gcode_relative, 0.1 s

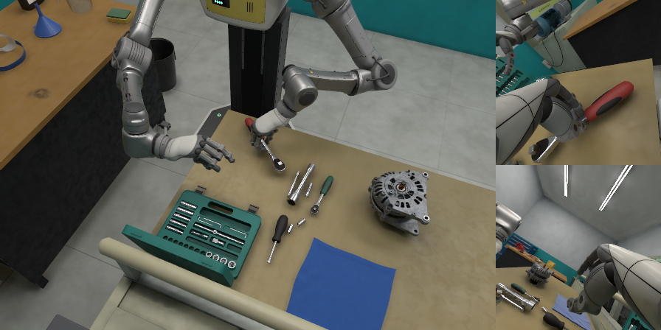R 660 200 189, -12 79 -60, -3 60 80, 33, tips 13 17 134, 16 85 135, 7 47 80, -11 43 71. L 423 231 29, 0 0 -100, -70 71 0, 7, tips 16 -37 133, 24 -61 134, 6 -60 134, -12 -59 132. Camera 1195 484 993, -55 -22 -80, -38 92 1

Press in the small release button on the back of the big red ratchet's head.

T1 G91 G1 X0.0 Y0.0 Z0.0 A0.0 B0.0 C0.0 S32.8
T2 G91 G1 X-0.4 Y-0.1 Z-1.6 A0.0 B0.0 C0.0 S0.6
T2 M100 (thumb) 0.0 0.0 0.9
